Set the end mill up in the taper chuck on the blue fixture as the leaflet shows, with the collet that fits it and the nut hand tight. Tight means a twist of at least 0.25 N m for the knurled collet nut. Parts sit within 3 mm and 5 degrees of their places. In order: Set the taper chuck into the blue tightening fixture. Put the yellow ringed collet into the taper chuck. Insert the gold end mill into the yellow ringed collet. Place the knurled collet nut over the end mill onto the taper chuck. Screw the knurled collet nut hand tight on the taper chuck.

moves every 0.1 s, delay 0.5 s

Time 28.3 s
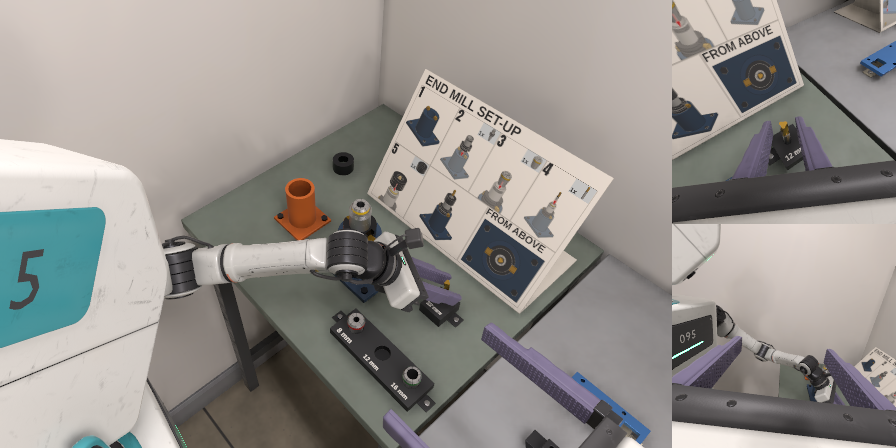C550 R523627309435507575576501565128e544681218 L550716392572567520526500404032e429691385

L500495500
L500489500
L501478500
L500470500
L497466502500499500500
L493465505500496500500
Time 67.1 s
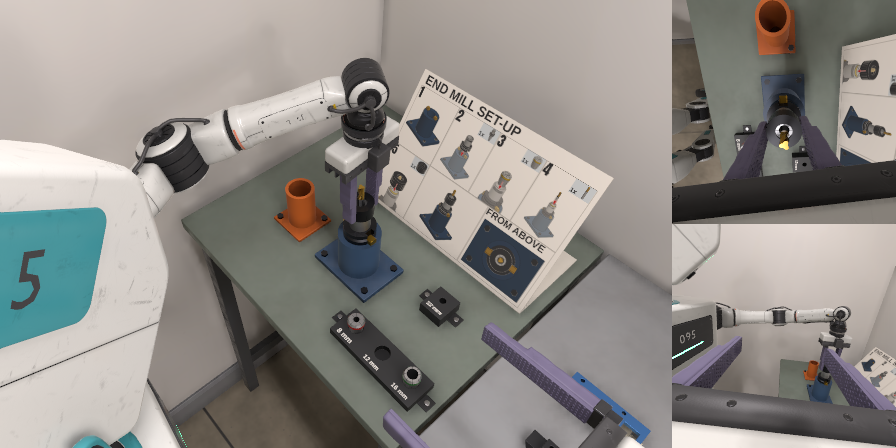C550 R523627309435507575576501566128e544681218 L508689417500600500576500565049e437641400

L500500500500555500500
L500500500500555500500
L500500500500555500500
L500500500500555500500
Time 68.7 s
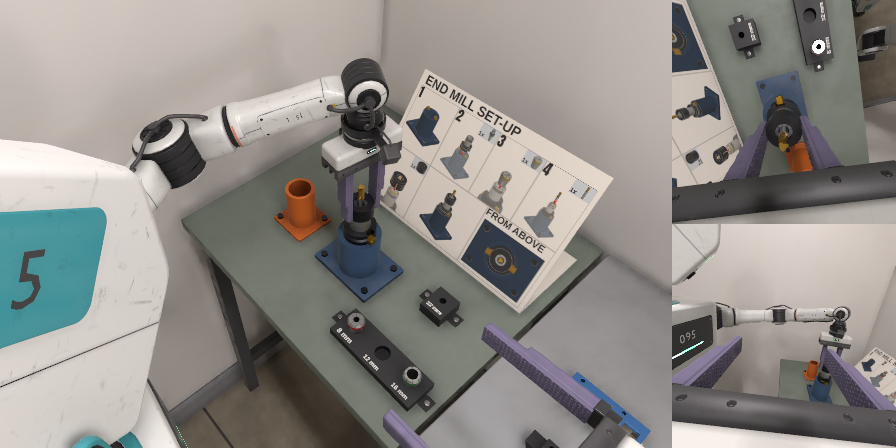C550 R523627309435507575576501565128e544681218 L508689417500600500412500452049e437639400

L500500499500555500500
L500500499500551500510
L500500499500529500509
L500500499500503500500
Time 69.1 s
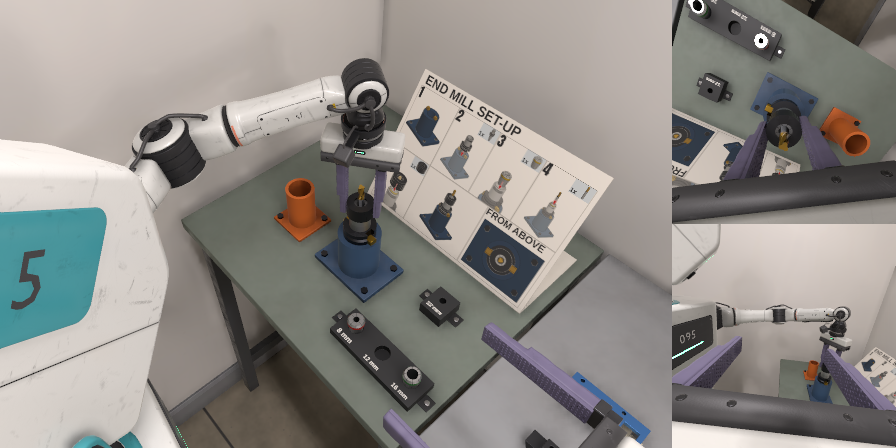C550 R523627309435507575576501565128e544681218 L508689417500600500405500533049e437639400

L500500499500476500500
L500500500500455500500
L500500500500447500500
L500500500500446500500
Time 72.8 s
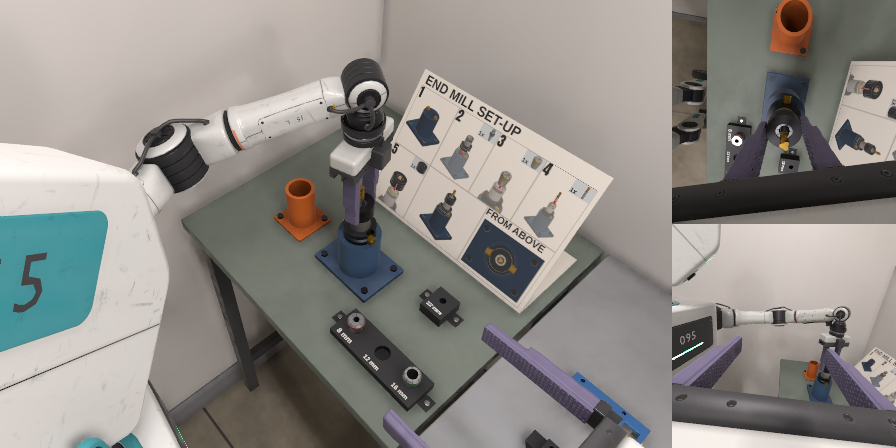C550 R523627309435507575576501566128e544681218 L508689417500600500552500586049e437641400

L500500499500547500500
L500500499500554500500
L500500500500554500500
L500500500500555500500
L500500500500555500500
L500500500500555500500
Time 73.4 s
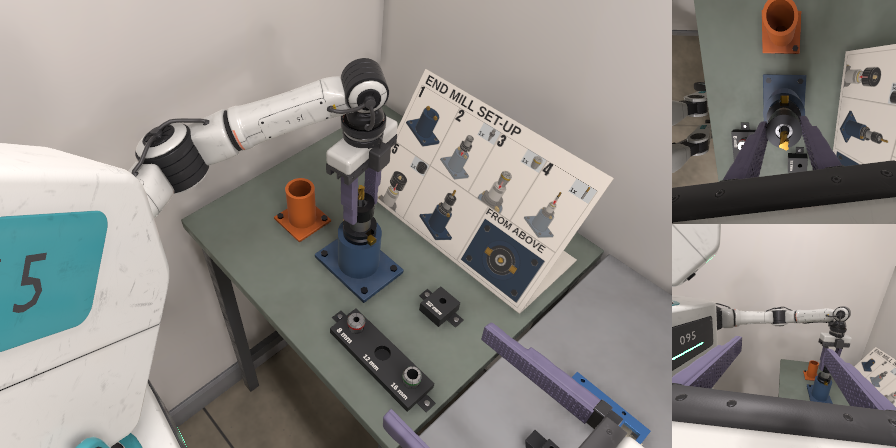C550 R523627309435507575576501565128e544681218 L508689417500600500571500571049e437641400

L500500500500555500500
L500500500500554500500
L500500500500554500500
L500500499500555500500
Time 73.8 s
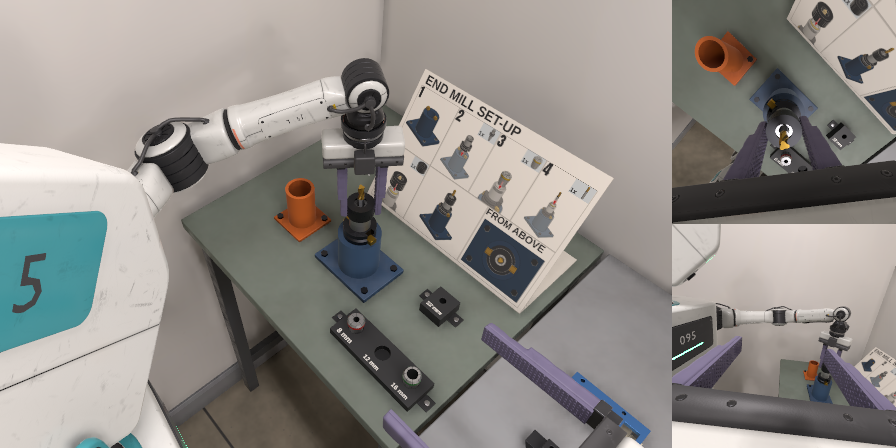C550 R523627309435507575576501565128e544681218 L508689417500600500600500495049e437640400

L500500499500555500500
L500500499500554500500
L500500499500554500500
L500500499500555500500
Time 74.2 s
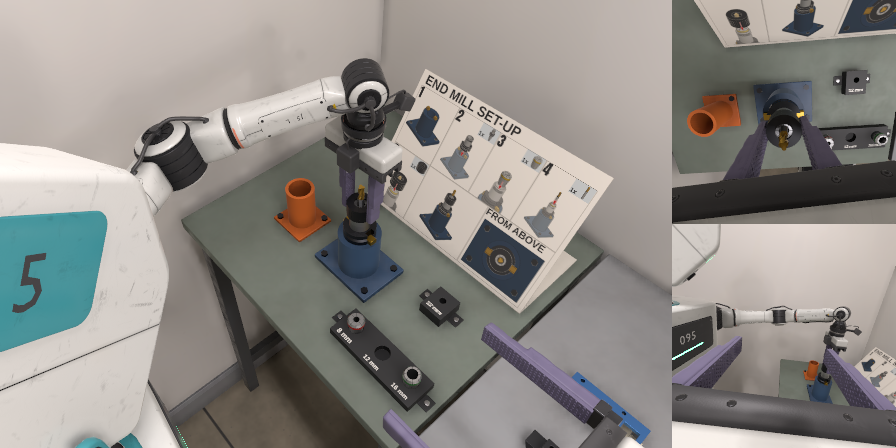C550 R523627309435507575576501565128e544681218 L508689417500600500564500423049e437640400

L500500499500555500500
L500500499500555500500
L500500499500553500500
L500500499500541500500
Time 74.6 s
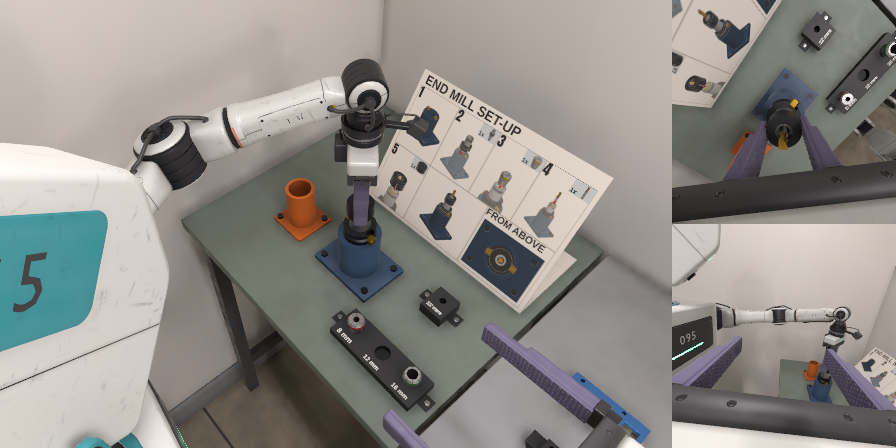C550 R523627309435507575576501566128e544681218 L508689417500600500487500401049e437640400

L500500499500529500500
L500500499500524500500
L500500499500523500500
L500500499500523500500
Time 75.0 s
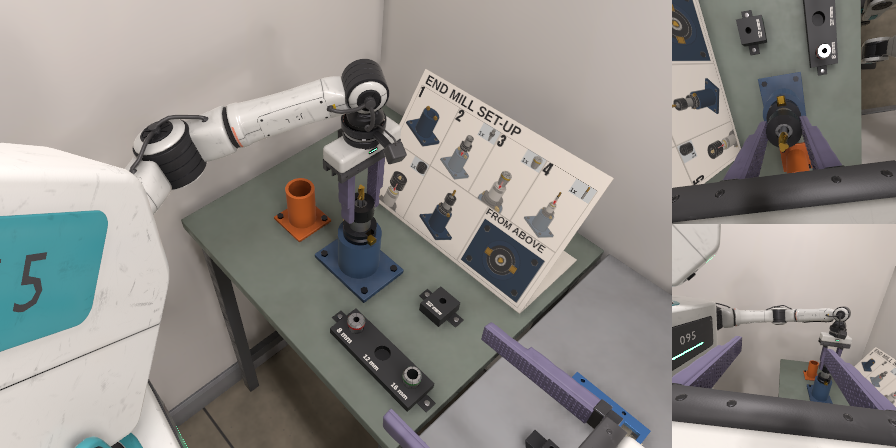C550 R523627309435507575576501565128e544681218 L508689417500600500418500443049e437639400

L500500499500523500500
L500500499500524500500
L500500499500524500500
L500500500500523500490
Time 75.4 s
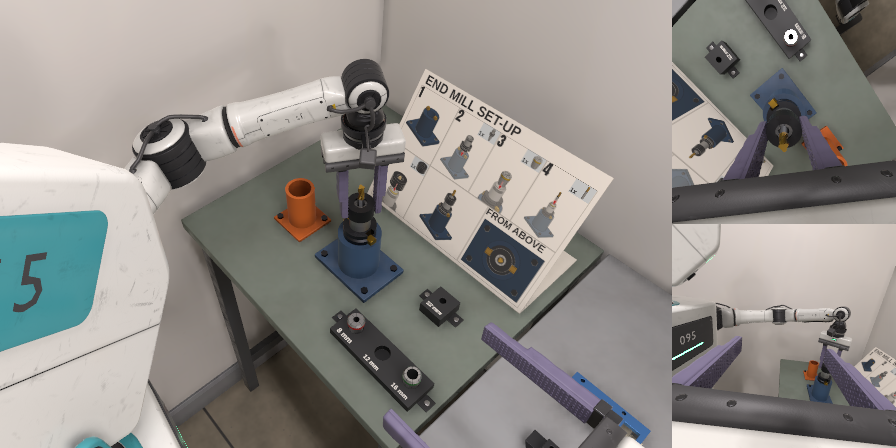C550 R523627309435507575576501565128e544681218 L508689417500600500401500489049e437639400

L500500500500523500490
L500500500500518500490
L500500500500496500500
L500500500500492500500
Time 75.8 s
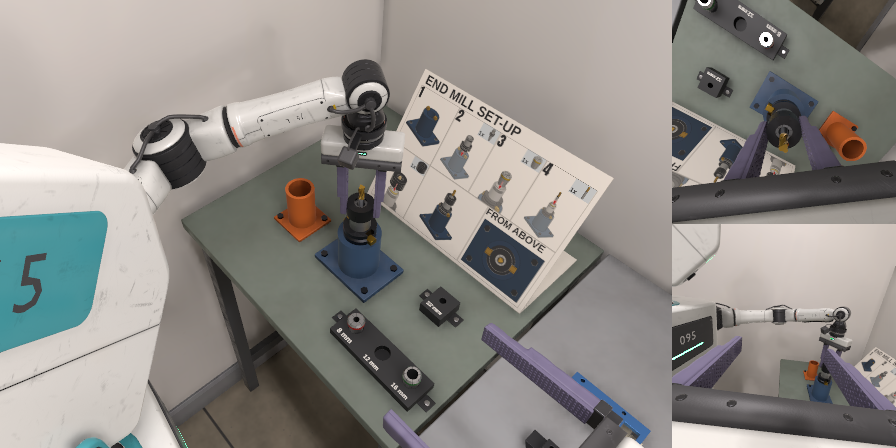C550 R523627309435507575576501566128e544681218 L508689417500600501402500519048e437639400

hold
hold
hold
L500500500500498500524
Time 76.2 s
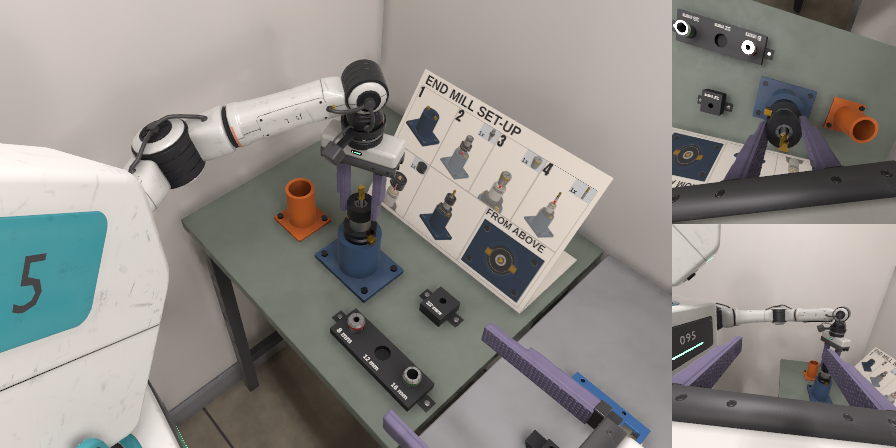C550 R523626309435507575576501565128e544681218 L508689417500600501408500538048e436639400

hold
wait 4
L500499500
L500494500
L500486500
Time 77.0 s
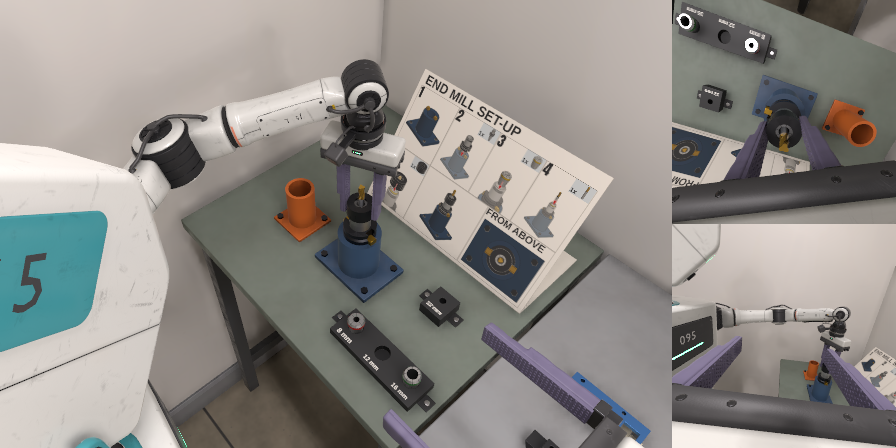C550 R523627309435507575576501565128e544681218 L508689417500600501407500537048e436639400

L500473499
L498463498502500498500e498480499
L494464494507500493500e476481506
L487471489511500488500e458490512
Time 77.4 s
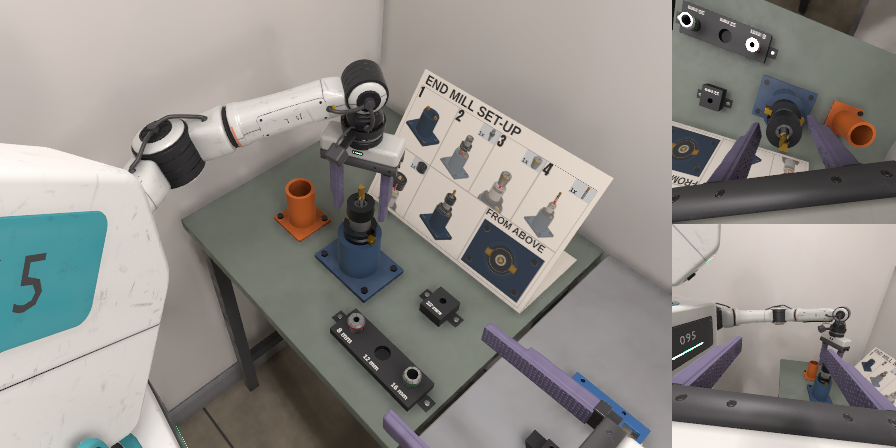C550 R523627309435507575576501565128e544681218 L508689417500600501406500535072e436639400

L483481486514500484500e449501513
L482489485515500483500e446506510
L482492484515500483500
L481491483516500482500
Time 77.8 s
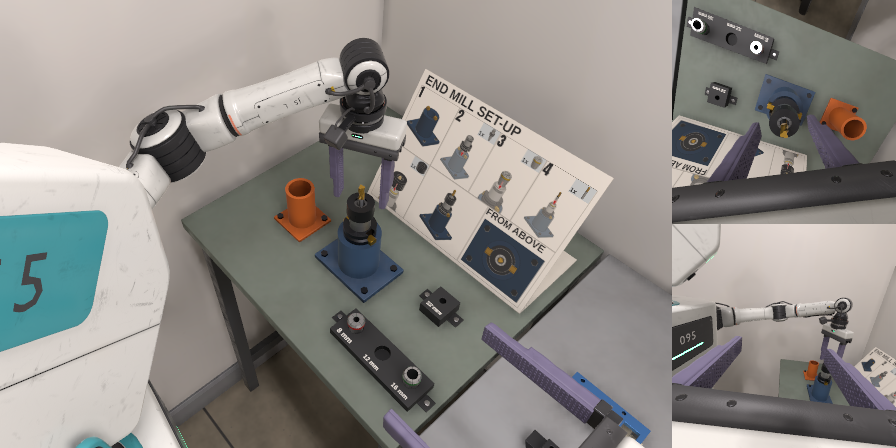C550 R523627309435507575576501566128e544681218 L508678416502600502406501535072e437633400

L479490481518500480500
L482492482515501482500
L488494487510501488500
L494497493505500495500
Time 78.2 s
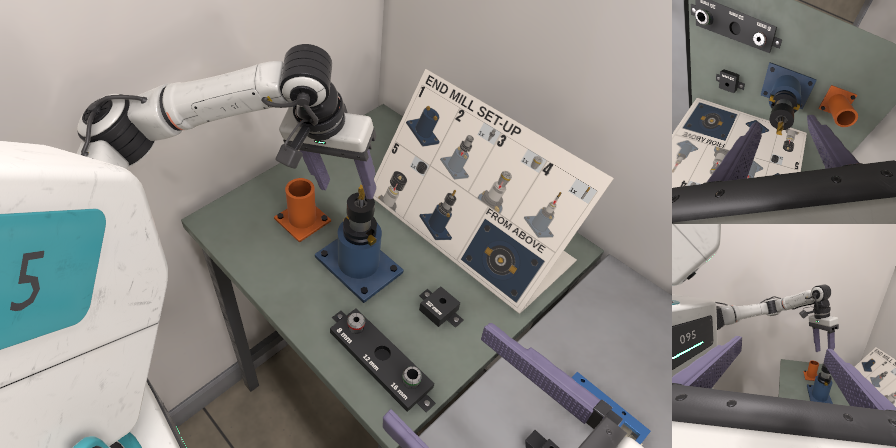C550 R523627309435507575575501566128e544681218 L501669411524595522408514537072e416632405

hold
L500500500500500500500
L500500500
hold
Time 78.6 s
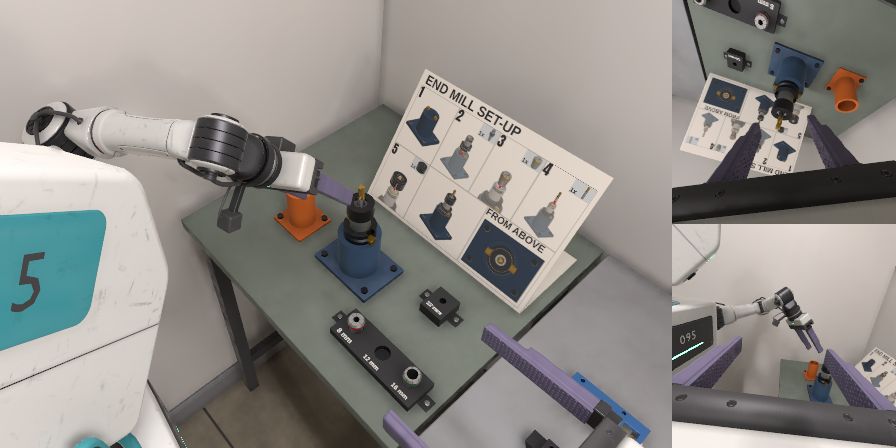C550 R523626309434507575575501566128e544681218 L493665403548575545415530543072e396636404

hold
hold
hold
hold
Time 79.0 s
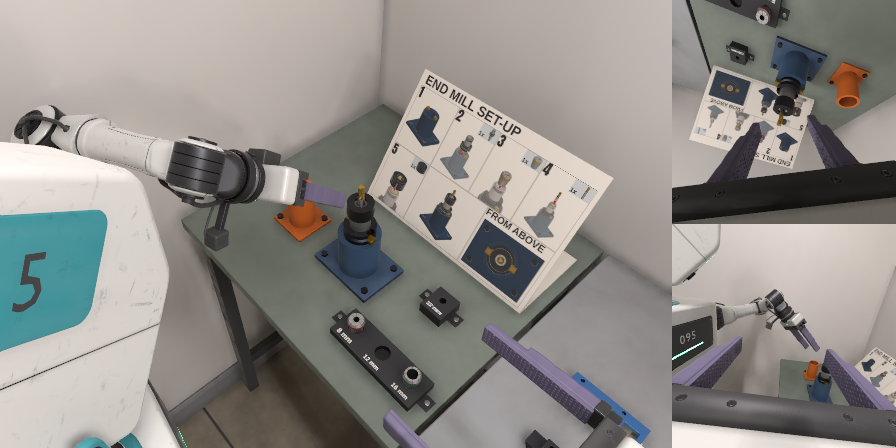C550 R523627309435507575576501566128e544681218 L491664401552570548416532544072e393636404

hold
hold
hold
hold
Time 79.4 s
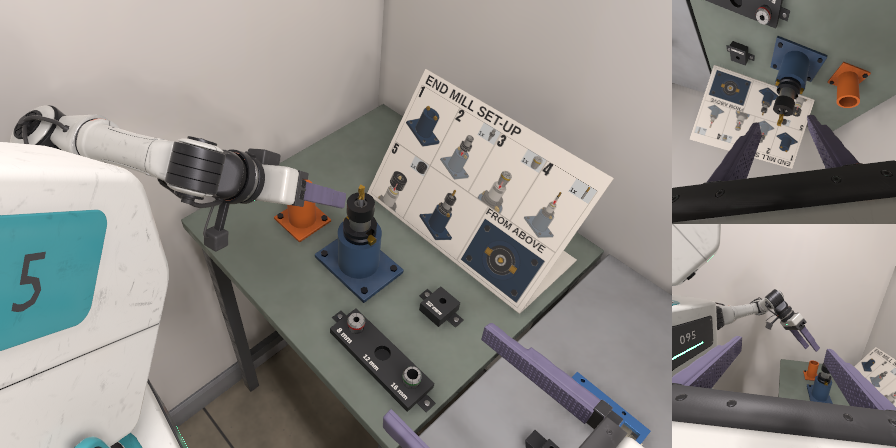C550 R523627309435507575576501565128e544681218 L491664401552571548416532544072e393636404

hold
hold
hold
hold
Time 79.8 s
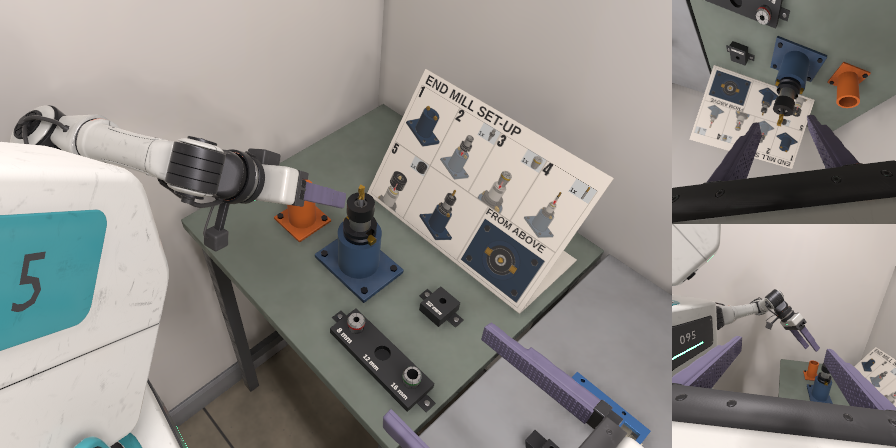C550 R523627309435507575576501565128e544681218 L491664401552571548416532544072e393636404

done
